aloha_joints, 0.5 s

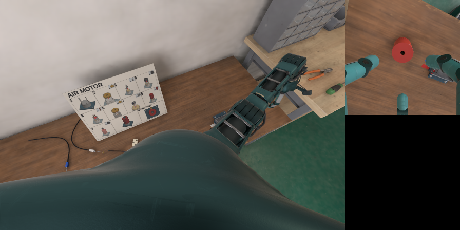R joints 38 54 51 -17 -69 -153, 553 -406 180, 0 0 -100, -44 90 0, 79, tips 0 -48 152, 41 24 153, -41 24 152. Torso joints 673. Base. Camera 91 8 787, 44 6 -90, 14 -99 0
[0.661, 0.948, 0.886, -0.305, -1.208, -2.669, 0.54, 0.000, -0.048, 0.152, 0.041, 0.024, 0.153, -0.041, 0.024, 0.152, 0.673, 0.000, 0.000, 0.000]

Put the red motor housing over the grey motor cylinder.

[0.661, 0.950, 0.893, -0.304, -1.216, -2.673, 0.54, 0.000, -0.049, 0.152, 0.042, 0.024, 0.153, -0.042, 0.024, 0.152, 0.625, 0.000, 0.000, 0.000]
